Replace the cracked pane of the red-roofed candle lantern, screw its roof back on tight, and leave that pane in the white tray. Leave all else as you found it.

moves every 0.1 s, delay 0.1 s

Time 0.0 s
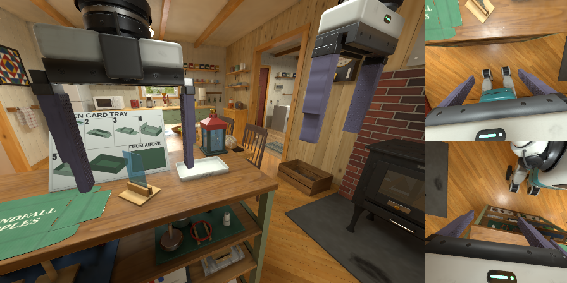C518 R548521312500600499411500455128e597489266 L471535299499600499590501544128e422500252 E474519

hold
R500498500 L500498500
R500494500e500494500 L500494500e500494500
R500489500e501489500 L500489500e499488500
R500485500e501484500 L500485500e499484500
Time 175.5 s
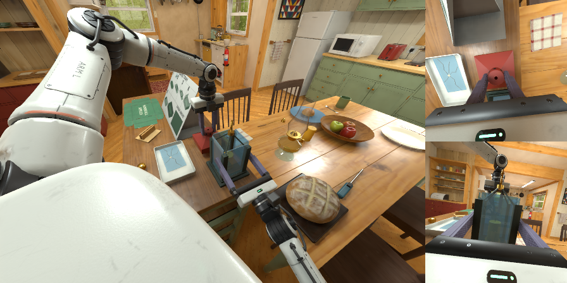C541 R513601342457481588590499544112e563609211 L491608383499600498590502544047e436513338 E545541

L499478499
L500477499
L500476500
L499475500
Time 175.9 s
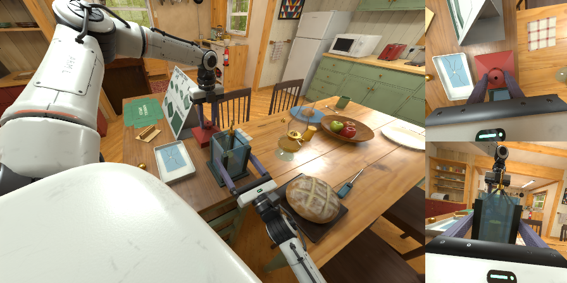C541 R513601342457481588590499544112e563609211 L490598383499600498590502544047e434510336 E545541

L499475500
L500476500
L501476499
L501475499
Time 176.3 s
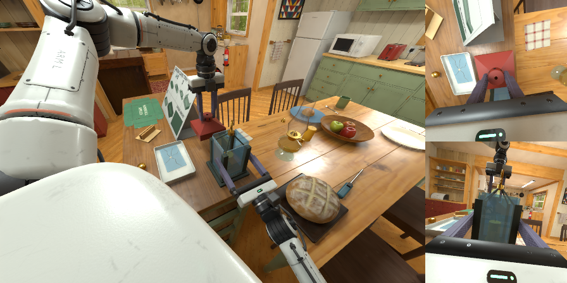C541 R513601342457481588590499544112e563609211 L490587383499600498590502544047e433506335 E545541

L500475500
L500475500
L500476499
L500476499
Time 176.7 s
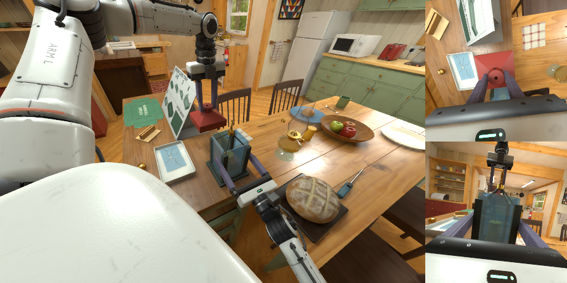C541 R513601342457481588590499544112e563609211 L490576383499600498590502544047e434503333 E545541

L501476498
L502477497
L502477496
L502477496
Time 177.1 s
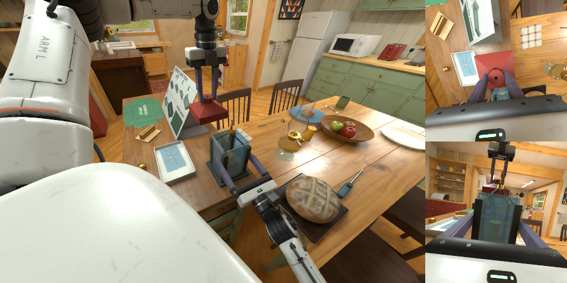C541 R513601342457481588590499544112e563609211 L491566382499600498590502544047e435500331 E545541

L503477496
L504477493
L506478490
L507480488
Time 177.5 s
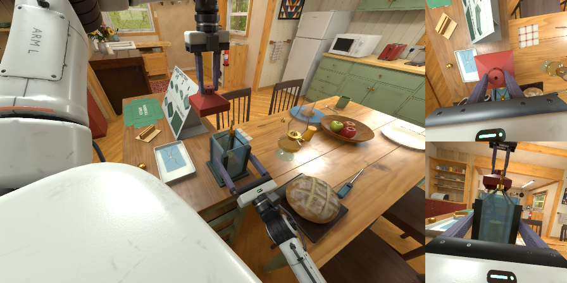C541 R513601342457481588590499544112e563609211 L492556379499600498590502544047e437496329 E545541

L508482486
L510486483
L511489481
L510492481
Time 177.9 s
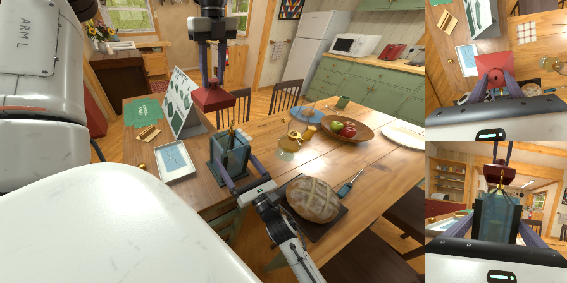C541 R513601342457481588590499544112e563609211 L497549372499600498590502544047e438492326 E545541

L510494481
L510496480e497500499
L511497479
L511499480e499500500
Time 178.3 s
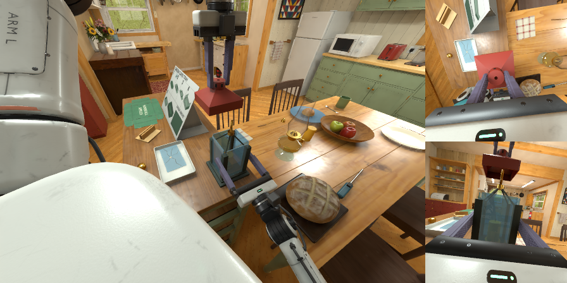C541 R513601342457481588590499544112e563609211 L501547364499600499590502544047e438490324 E545541

L512499480
L512500480
L512500481e502500500
L511500482e501504503
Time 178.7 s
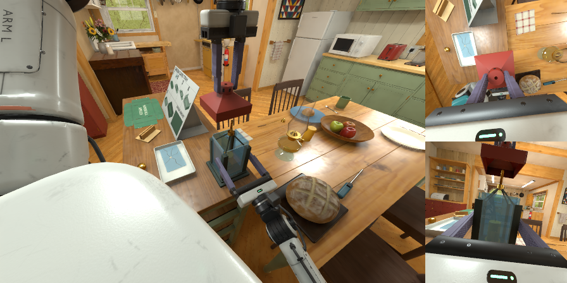C541 R513601342457481588590499544112e563609211 L507547355499600499590502544047e438489324 E545541

L509500484
L507499487
L505500489
L504500492
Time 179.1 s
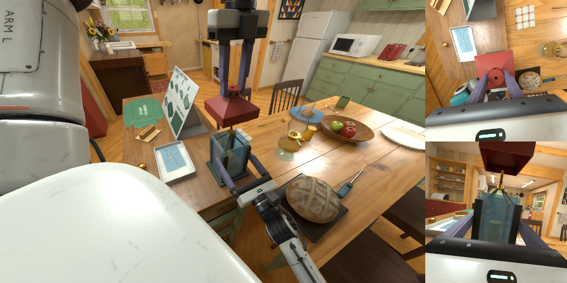C541 R513601342457481588590499544112e563609211 L510547348499600498590502544047e439489324 E545541

L503500495
L502500497
hold
hold
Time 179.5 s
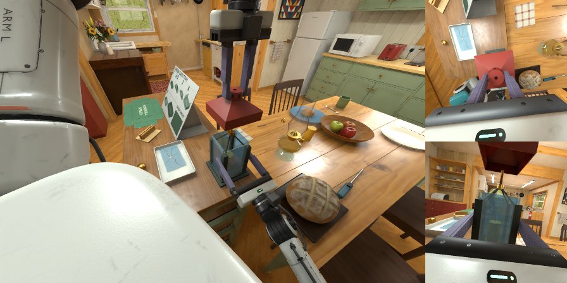C541 R513601342457481588590499544112e563609211 L512547346499600498590502544047e440489323 E545541

hold
L500501500
L500503499
L500507499
L501509500
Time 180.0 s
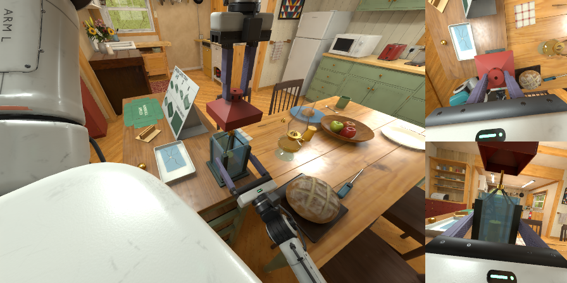C541 R513601342457481588590499544112e563609211 L512548346499600498590502544047e440489323 E545541

L501509500e498506505
L500509500
L500510500e497509507
L500510500
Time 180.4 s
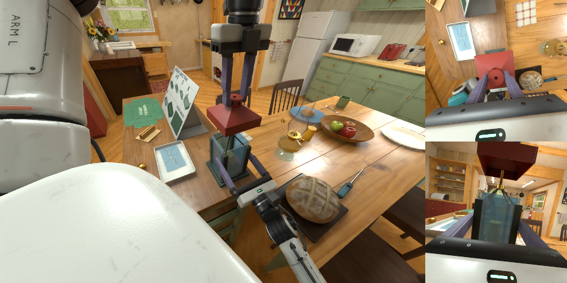C541 R513601342457481588590499544112e563609211 L512553346499600498590502544047e439491325 E545541

L500510499
L500509500
L500509500
L500510500
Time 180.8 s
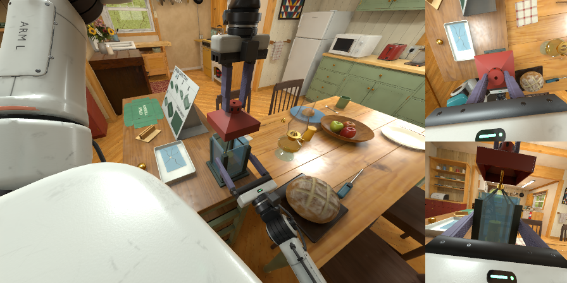C541 R513601342457482588590499544112e563608211 L512557346499600498590502544047e438493327 E545541

L500510500
L500510499
L500510499
L499509499
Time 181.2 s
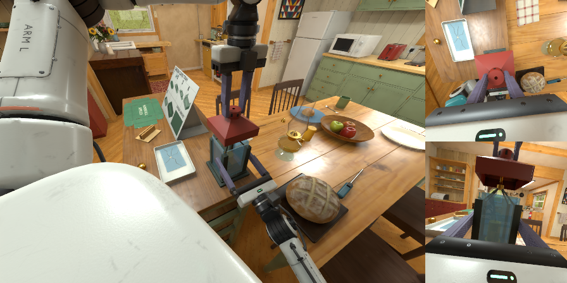C541 R513601342457482588590499544112e563608211 L512562346499600498590502544047e438495328 E545541

L499507500
L500504500
L500502500
hold
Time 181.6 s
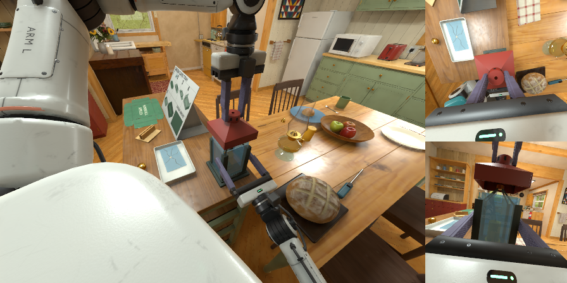C541 R513601342457482588590499544112e563608211 L512565346499600498590502544047e438496329 E545541

hold
hold
L500500500e499503502
L500501500
L500502500
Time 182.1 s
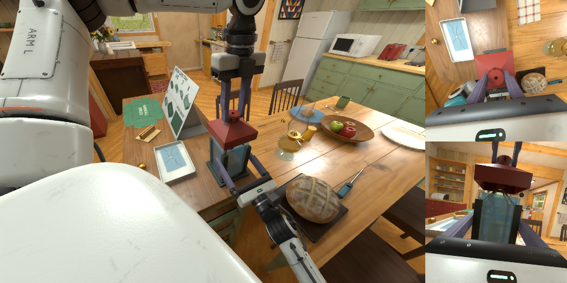C541 R513601342457481588590499544112e563609211 L512565346499600498590502544047e437496329 E545541

L500503500
L499504500
L499504500
L499503500
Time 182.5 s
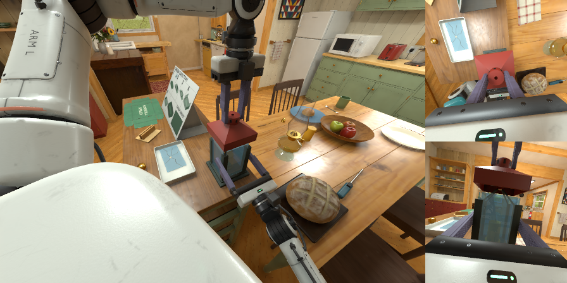C541 R513601342457481588590499544112e563609211 L512567346499600498590502544047e437497329 E545541

L500503499
L500503499
L500503500
L501503501
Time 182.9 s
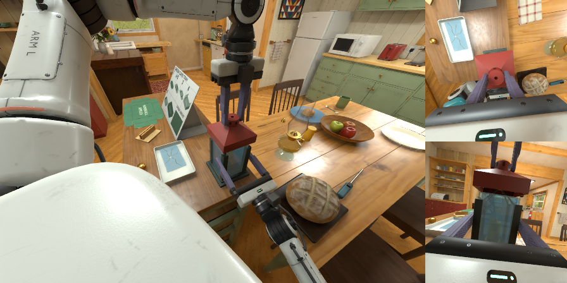C541 R513601342457482588590499544112e563609211 L512568346499600498590502544047e437497330 E545541

L501503501
L500503500
L500503500
L500502500
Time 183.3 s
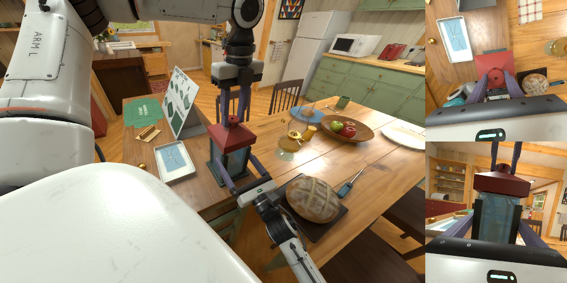C541 R513601342457482588590499544112e563609211 L512570346499600498590502544047e437498330 E545541

L500501500
hold
hold
L500501500
L500502500
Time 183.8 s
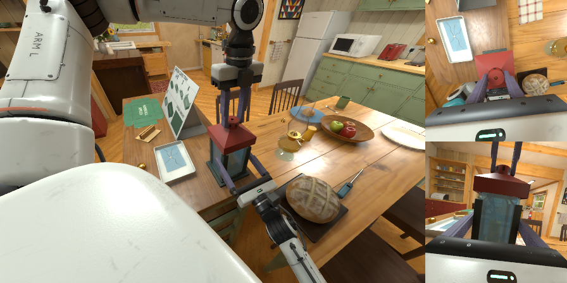C541 R513601342457481588590499544112e563609211 L512571346499600498590502544047e437498330 E545541

L500502499
L500503499
L500503500
L500503500
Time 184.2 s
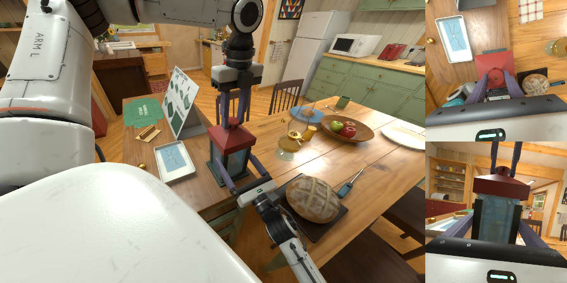C541 R513601342457482588590499544112e563609211 L512572346499600498590502544047e437498330 E545541

L500503500
L500503500
L500503500
L500503500
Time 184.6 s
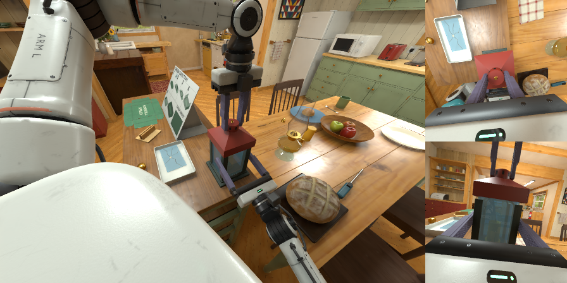C541 R513601342457481588590499544112e563609211 L512574346499600498590502544047e437499331 E545541

L500503500
L500503500
L500503500
L500503500
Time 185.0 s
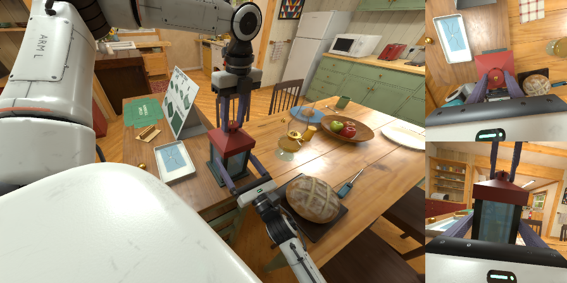C541 R513601342457481588590499544112e563609211 L512575346499600498590502544047e438499331 E545541

L500503500
L499503500
L499502500
L500501500
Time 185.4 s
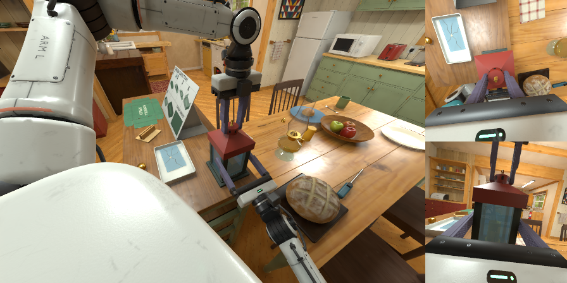C541 R513601342457481588590499544112e563609211 L512577346499600498590502544047e437500331 E545541

hold
hold
hold
L500500500500500500520
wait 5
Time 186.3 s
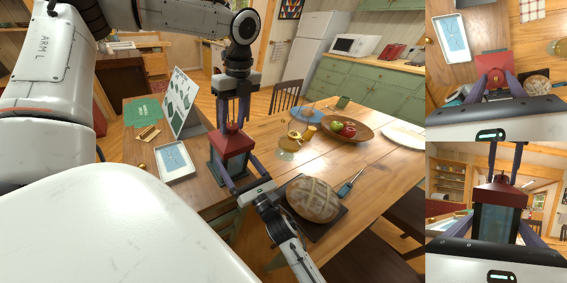C541 R513601342457481588590499544112e563609211 L512577346499600498590502544065e438500331 E545541

L500499500
L499495500
L499489500
L500487500
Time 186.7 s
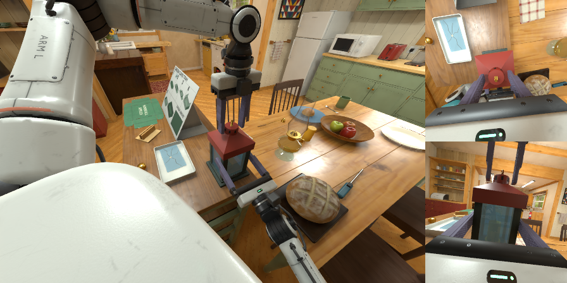C541 R513601342457481588590499544112e563609211 L512575346499600498590502544067e437499331 E545541

L501488500
L500488500
L500488500
L500490500
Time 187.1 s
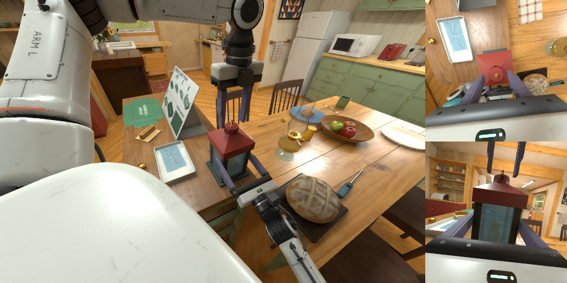C541 R513601342457481588590499544112e563609211 L512570346499600498590502544067e437497330 E545541

L498492501
L496492501
L493490502
L489490503
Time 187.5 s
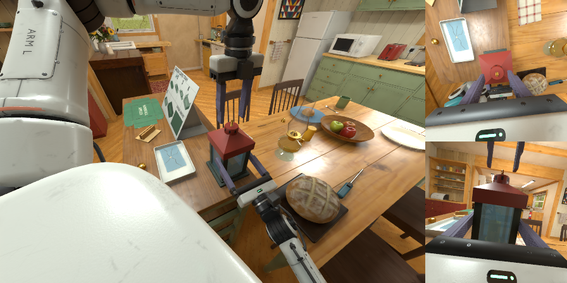C541 R513601342457481588590499544112e563609211 L511566346499600498590502544067e437496329 E545541

L485491505
L481494506
L477496506e479510501
L474500507
